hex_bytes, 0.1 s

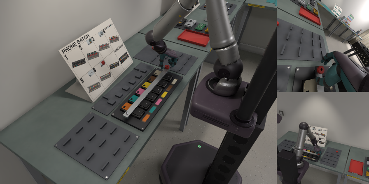R 169 686 998, 1 100 -1, 89 0 45, 51, tips 15 14 124, 24 80 125, 6 80 125, -10 40 66, -21 39 59. Camera 737, 0 67 75, 100 0 0

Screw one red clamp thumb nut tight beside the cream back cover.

7F87FD8027FF7FF659799800800800800800800800800800800800800800800800
